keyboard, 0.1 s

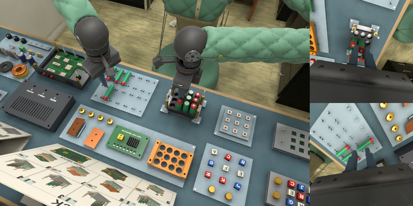R -172 620 467, 1 100 0, -73 1 -68, 23. L 83 608 410, -1 100 -1, 37 1 93, 17. Base. Camera 698, -1 86 52, 100 1 0

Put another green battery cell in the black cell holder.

R> a1 f4 e9 L> x17
